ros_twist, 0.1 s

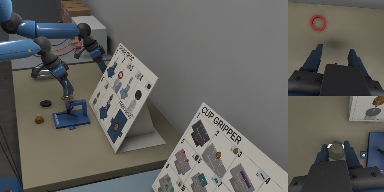R 477 141 73, 31 28 -91, 67 -74 0, 40. L 562 418 62, 39 16 -91, 39 -92 0, 64. Base. Camera 1040 -1197 702, -15 89 -42, 98 17 2

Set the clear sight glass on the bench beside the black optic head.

right_twist: {linear: {x: 0.000, y: 0.009, z: -0.089}, angular: {x: -0.02, y: 0.02, z: -0.01}}
right_gripper: {position: 0.030}
left_twist: {linear: {x: 0.000, y: 0.000, z: 0.000}, angular: {x: 0.00, y: 0.00, z: 0.00}}
left_gripper: {position: 0.064}
cmd_vel: {linear: {x: 0.000, y: 0.000}, angular: {z: 0.00}}
